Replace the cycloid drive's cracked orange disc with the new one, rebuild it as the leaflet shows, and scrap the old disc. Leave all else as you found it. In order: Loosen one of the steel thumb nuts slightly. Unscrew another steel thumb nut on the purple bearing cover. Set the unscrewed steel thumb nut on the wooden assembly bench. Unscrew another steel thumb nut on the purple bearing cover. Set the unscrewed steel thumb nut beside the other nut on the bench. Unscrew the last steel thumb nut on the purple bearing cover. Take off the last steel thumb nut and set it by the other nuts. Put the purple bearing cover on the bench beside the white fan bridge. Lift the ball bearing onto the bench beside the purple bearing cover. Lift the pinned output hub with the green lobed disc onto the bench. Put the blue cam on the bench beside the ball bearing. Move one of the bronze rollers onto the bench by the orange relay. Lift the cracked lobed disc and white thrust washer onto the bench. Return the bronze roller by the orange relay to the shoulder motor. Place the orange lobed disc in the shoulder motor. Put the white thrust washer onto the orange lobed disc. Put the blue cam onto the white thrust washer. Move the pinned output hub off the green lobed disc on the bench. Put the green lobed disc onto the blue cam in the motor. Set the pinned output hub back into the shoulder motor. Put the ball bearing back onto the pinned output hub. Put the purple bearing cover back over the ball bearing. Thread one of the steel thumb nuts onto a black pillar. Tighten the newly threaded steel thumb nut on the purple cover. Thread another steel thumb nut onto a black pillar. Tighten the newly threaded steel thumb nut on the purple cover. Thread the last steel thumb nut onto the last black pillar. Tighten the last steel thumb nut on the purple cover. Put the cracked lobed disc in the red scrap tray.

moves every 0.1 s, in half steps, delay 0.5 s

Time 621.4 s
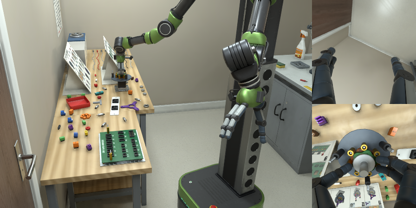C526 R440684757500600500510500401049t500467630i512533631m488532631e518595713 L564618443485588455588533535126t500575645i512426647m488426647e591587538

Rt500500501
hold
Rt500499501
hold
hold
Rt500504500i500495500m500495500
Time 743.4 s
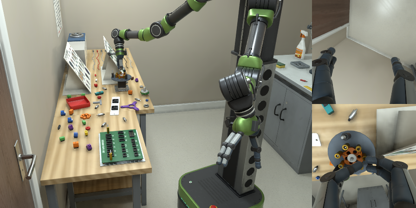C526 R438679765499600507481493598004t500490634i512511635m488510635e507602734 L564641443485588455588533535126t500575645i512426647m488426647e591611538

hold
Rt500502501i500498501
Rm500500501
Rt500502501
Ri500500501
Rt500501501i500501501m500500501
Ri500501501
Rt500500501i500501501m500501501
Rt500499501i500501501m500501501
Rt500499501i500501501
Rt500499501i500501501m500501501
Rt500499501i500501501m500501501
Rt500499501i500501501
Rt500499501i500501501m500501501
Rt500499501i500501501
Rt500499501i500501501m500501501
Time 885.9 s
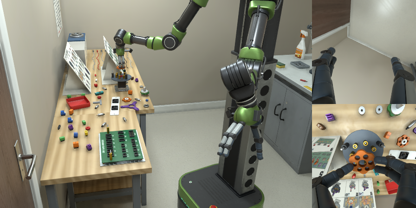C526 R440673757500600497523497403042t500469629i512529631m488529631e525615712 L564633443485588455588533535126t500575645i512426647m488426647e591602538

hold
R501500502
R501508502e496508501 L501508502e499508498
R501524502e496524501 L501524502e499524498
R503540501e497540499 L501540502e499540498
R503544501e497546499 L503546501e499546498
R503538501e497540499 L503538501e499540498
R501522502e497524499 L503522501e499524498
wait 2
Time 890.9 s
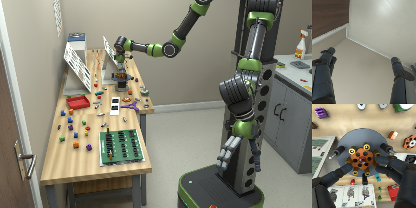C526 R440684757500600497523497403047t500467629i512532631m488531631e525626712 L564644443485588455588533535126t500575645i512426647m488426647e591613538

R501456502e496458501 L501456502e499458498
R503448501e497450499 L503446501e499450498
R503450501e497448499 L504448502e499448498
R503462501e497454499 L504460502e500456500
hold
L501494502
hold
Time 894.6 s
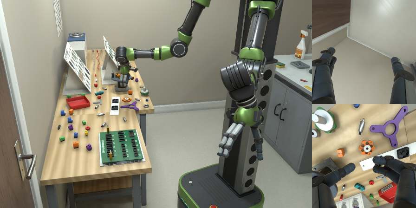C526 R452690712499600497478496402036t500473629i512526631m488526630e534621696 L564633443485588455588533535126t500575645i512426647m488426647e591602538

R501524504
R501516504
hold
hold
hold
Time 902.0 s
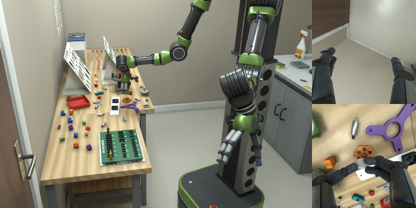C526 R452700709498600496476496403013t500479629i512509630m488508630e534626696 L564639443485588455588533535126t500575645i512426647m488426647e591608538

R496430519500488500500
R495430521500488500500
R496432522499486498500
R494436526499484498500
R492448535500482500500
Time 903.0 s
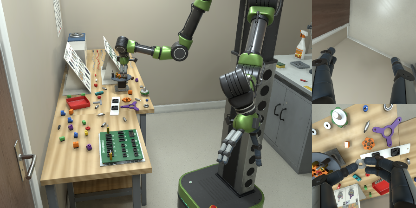C526 R450674716499600495495495400013t500479629i512509630m488508630e536627697 L564639443485588455588533535126t500575645i512426647m488426647e591608538

R486496571501468502500
R485498569500468500500
R487500570500468500500
R489500568500468500500
R490498566501468502500
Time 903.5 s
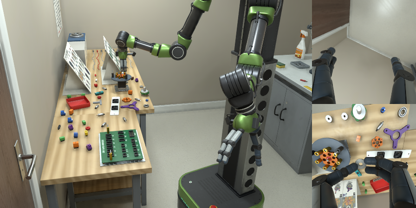C526 R447669728500600495517495402013t500479629i512508630m488508630e534626701 L564639443485588455588533535126t500575645i512426647m488426647e591608538

R490500563501470502500
R489506554501470502500
R490512546501474502500
R493520532500482500500
R496528522t500504498i500499500m500499500
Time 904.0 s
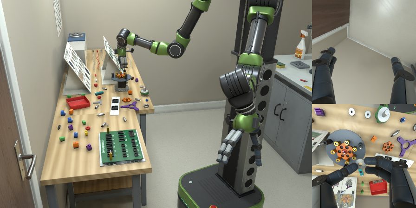C526 R444669744502600496541495409013t500479629i512508630m488508630e532625706 L564639443485588455588533535126t500575645i512426647m488426647e591608538

R499534513
R500536507
R499534503
R501530502
R501524502
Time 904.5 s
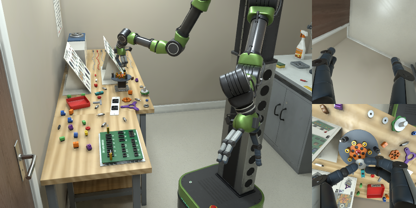C526 R441672754503600496558495418013t500479629i512509630m488508630e530623711 L564639443485588455588533535126t500575645i512426647m488426647e591608538

R503520501
R503514501499498503500
R503510501
hold
R503502501500500500500
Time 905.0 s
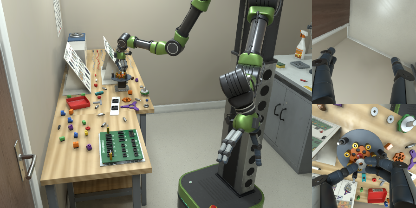C526 R441679755503600496558495419013t500479628i512509631m488509631e530623711 L564639443485588455588533535126t500575645i512426647m488426647e591608538

hold
R501500502
hold
hold
hold
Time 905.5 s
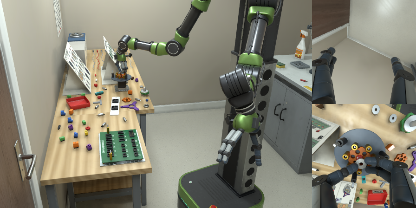C526 R441682755502600496559496419013t500479628i512509631m488509631e531623711 L564639443485588455588533535126t500575645i512426647m488426647e591608538

hold
hold
Rt500502499i500497499m500497499
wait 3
R502502503
hold
R502502503
hold
R504500502
hold
R503500501
hold
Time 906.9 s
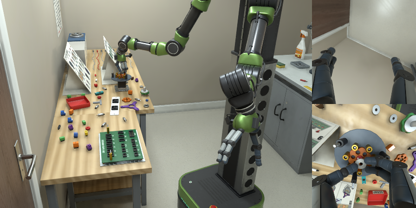C526 R441683756502600496559496419013t500479628i512509631m488509631e530623711 L564639443485588455588533535126t500575645i512426647m488426647e591608538

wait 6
R501502502 L503500501
R501508502e497508499 L503508501e499508498
R501514502e497516499 L503516501e499516498
R503514501e497518499 L501516502e499518498
L501506502
hold
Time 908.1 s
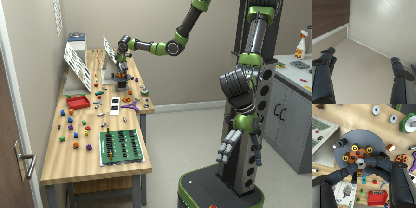C526 R441683756502600496559496419013t500479628i512509631m488509631e530623711 L564639443485588455588533535126t500575645i512426647m488426647e591608538

hold
hold
hold
R501500504t500501500i500499499m500499499
R497500507t500501500i500501500m500500501
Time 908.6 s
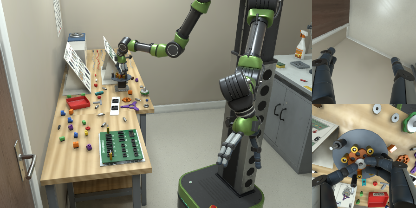C526 R441685756502600496559496419013t500479628i512509631m488509631e530626711 L564641443485588455588533535126t500575645i512426647m488426647e591611538

Rt500498500i500502500m500502500
R497498507t500497500i500502500m500502500
Rt500498500
Rt500501500
Rt500504500
Rt500506500m500499499
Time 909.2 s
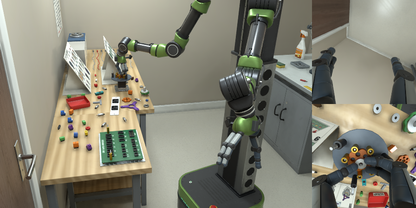C526 R441686756502600496559496419013t500479628i512509631m488509631e530626712 L564641443485588455588533535126t500575645i512426647m488426647e591611538

hold
Rm500499498
hold
Ri500499499
Rm500498499
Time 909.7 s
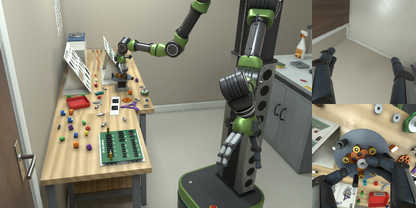C526 R440686756502600496559496419016t500479628i512512632m488512632e530626712 L564641443485588455588533535126t500575645i512426647m488426647e591611538

Rt500501499
Rm500497499
hold
Ri500498499
hold
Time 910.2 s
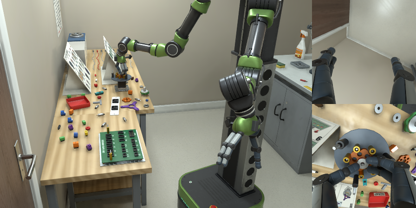C526 R440686757502600496559496419013t500482629i512512632m488513631e530626712 L564641443485588455588533535126t500575645i512426647m488426647e591611538

hold
Ri500498498m500496498
hold
Rt500502499
Rm500496499
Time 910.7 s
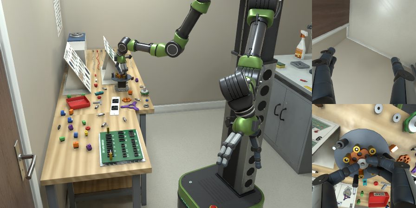C526 R440685756502600496559496419013t500482628i512512631m488512631e530626712 L564641443485588455588533535126t500575645i512426647m488426647e591611538

hold
hold
Ri500497499m500496498
hold
Rt500503499
hold
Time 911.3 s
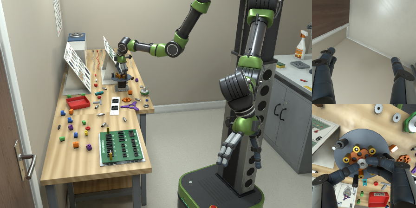C526 R440686756502600496559496419013t500482628i512512631m488512631e530626712 L564641443485588455588533535126t500575645i512426647m488426647e591611538

Rt500500499i500500499m500498497
hold
Rm500499497
Ri500501500
Rt500499500m500499499
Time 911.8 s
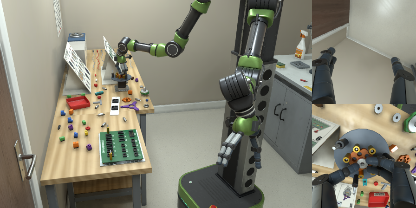C526 R440685756502600496559496419013t500482628i512512631m488512632e530626712 L564641443485588455588533535126t500575645i512426647m488426647e591611538

Rt500498501m500499500
Rm500500501
Ri500501501
hold
hold
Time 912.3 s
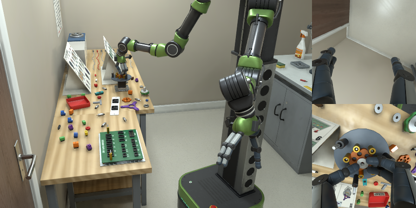C526 R440685756502600496559496419013t500482628i512513630m488512629e530626712 L564641443485588455588533535126t500575645i512426647m488426647e591611538

Rm500500499
Rm500501500
hold
R501500502i500502500m500502501
Ri500507499m500507500
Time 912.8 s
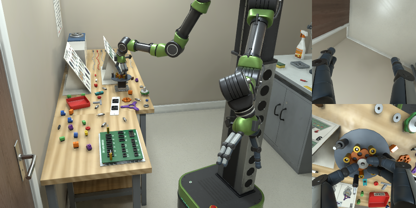C526 R440685757502600496559496419016t500480628i512514631m488513631e530626712 L564641443485588455588533535126t500575645i512426647m488426647e591611538

Rt500499501i500506499m500506500
hold
Rt500499501
hold
hold
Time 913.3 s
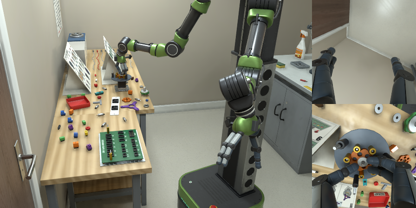C526 R440686757502600496559496419017t500480628i512514631m488514631e530625712 L564641443485588455588533535126t500575645i512426647m488426647e591611538

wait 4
Ri500501501
hold
hold
R503496501i500501500 L503496501
R503486501e497486499 L503486501e499484498
R503468501e497468499 L503468501e499468498
R501452502e497452499 L501452502e499452498
R501450502i500499500e497448499 L502450503e497448499
R501458502e497454499 L502458503e498456501
R503476501e497472499 L501476502
